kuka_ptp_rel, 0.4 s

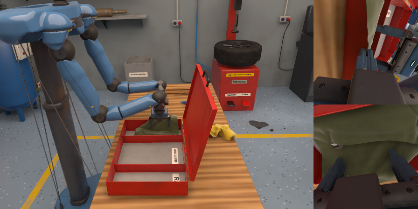R joints -12 13 93 18 -101 107, 503 -52 71, 0 31 -95, -100 0 0, 94. L joints -2 12 83 56 -92 5, 511 18 96, 0 -83 -56, 0 -56 83, 2. Torso joints 762. Base. Camera 547 -1281 834, -4 89 -45, 100 3 -4

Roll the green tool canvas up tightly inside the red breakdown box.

R: PTP_REL {A1 -1.27, A2 -1.31, A3 -1.35, A4 -0.94, A5 2.80, A6 0.21}
L: GRIP(1.4)
